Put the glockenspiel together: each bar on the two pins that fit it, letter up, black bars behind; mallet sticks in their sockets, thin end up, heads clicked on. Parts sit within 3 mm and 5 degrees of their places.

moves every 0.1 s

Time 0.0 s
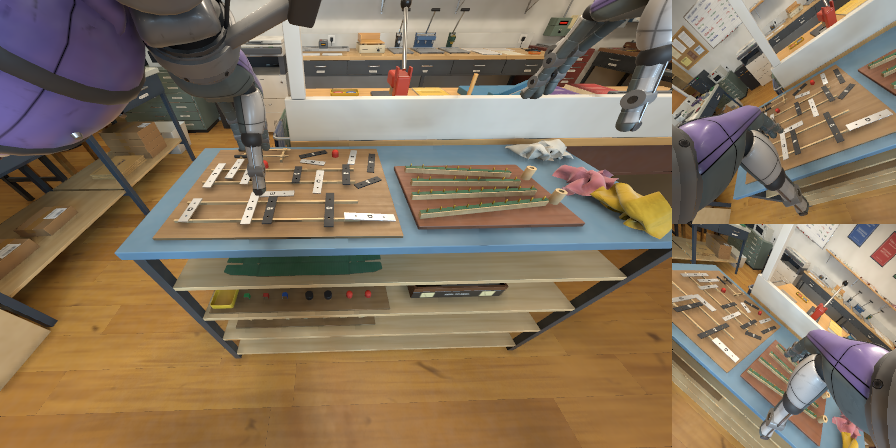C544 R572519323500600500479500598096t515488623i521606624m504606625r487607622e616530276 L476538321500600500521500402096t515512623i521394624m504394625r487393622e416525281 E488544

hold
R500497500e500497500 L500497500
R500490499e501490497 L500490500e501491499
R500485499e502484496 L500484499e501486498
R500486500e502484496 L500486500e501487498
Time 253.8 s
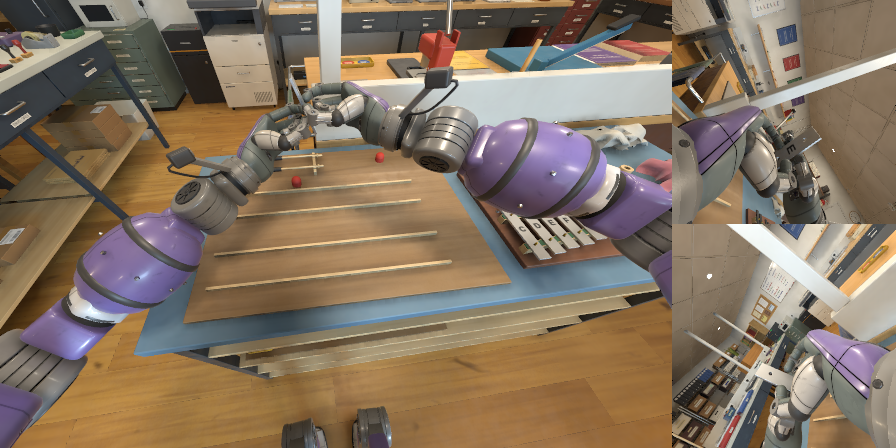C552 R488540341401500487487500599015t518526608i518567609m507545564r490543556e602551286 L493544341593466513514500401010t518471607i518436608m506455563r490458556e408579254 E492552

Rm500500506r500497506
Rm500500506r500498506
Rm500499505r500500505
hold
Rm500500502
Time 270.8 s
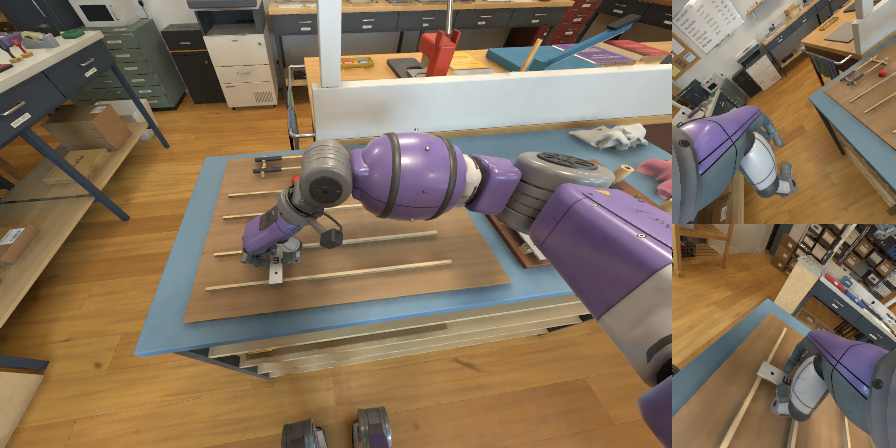C552 R473596302500600500401500488010t518529607i518563608m507544568r490541560e571552304 L383536292500600500513500401016t517475607i518431608m506456574r490459566e378528206 E492552

R500488500
R500493500m500500497r500501498
hold
hold
Ri501492496m500501498r500501499
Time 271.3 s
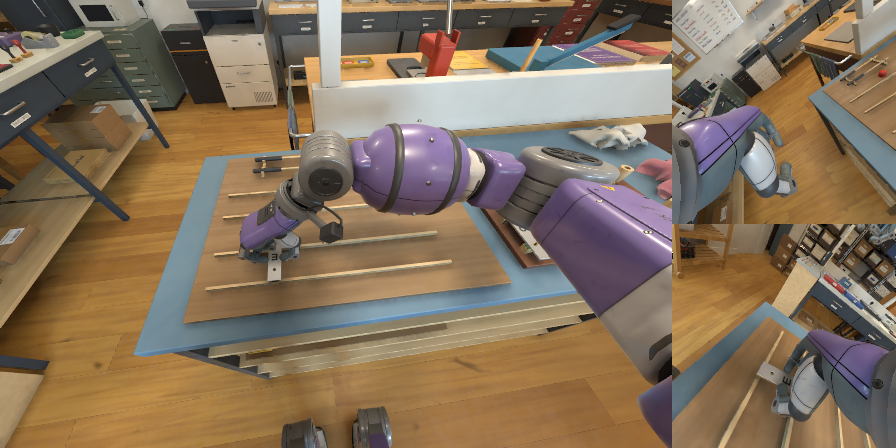C552 R473593302500600500401500488010t518529607i518563608m507544564r490542557e571550304 L383536292500600500513500401016t517475607i518431608m506456574r490459566e378528206 E492552

R506498503500502500500
R516495507500506500500e518492497
R533493513500514500500
R548495518500522500500
R560497522500528501500
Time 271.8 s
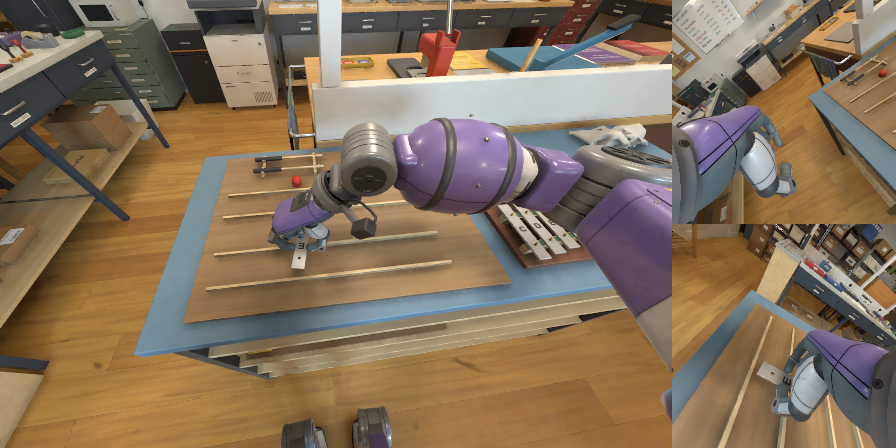C552 R488591308500600500401500511010t518529607i518563608m507545563r490543556e583547300 L383536292500600500513500401016t517475607i518431608m506456574r490459566e378528206 E492552

R564499524499529501500
R564499524499529500500
R564499525499529500500
R565499525500529500500e542484460
R565499524500529500500e536482460
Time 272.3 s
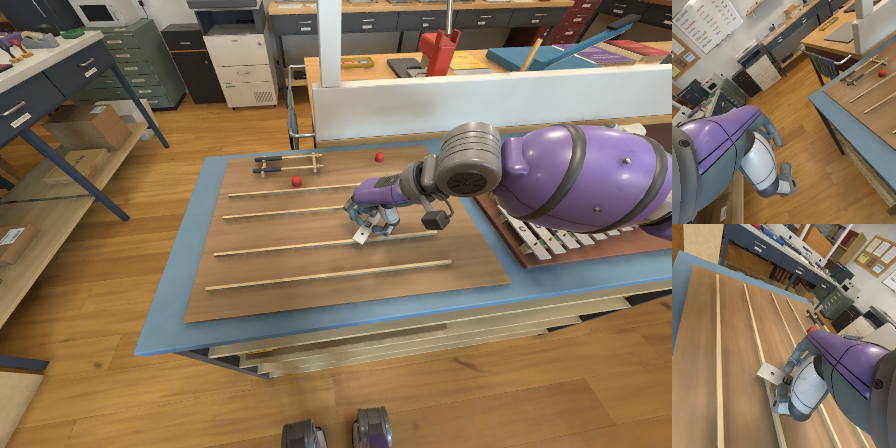C552 R522590321498600500419498559010t518529607i518563608m507545563r490543556e610543281 L383536292500600500513500401016t517475607i518431608m506456574r490459566e378528206 E492552

R566499525500530500500e531482461
R565499525499529500500
R565499524499529500500
R566498523500530500500
R566499520500529500500
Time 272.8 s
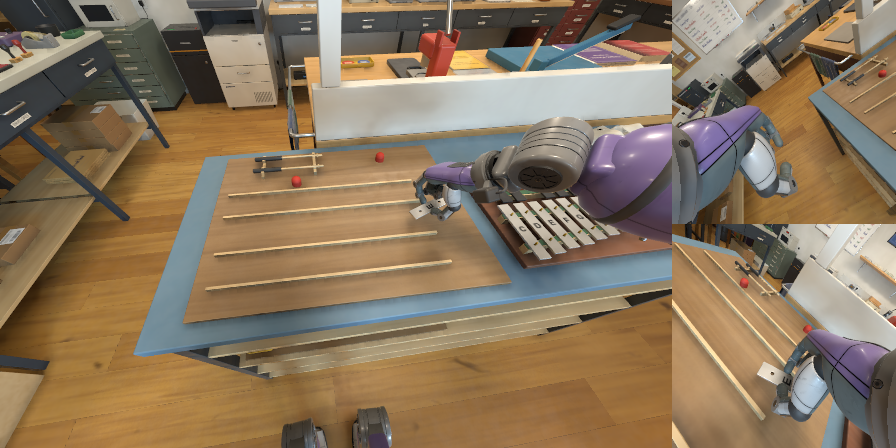C552 R555590333497600500460499592010t518529607i518563608m507545563r490543556e622535262 L383536292500600500513500401016t517475607i518431608m506456574r490459566e378528206 E492552

R568499519500530499500
R568499515500530500500
R570499512500531500500
R570499508500530500500
R570499505500530499500
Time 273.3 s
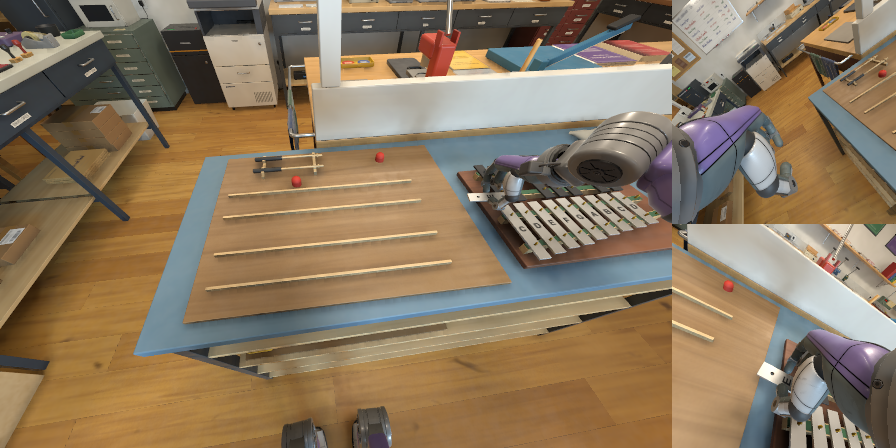C552 R591589339496600501512499599010t518529607i518563608m507545563r490543556e626529250 L383536292500600500513500401016t517475607i518431608m506456574r490459566e378528206 E492552

R570499502501530499500
R569499500501530500500
R570498499501530500500
R569499499500530500500
R570499499500530499500
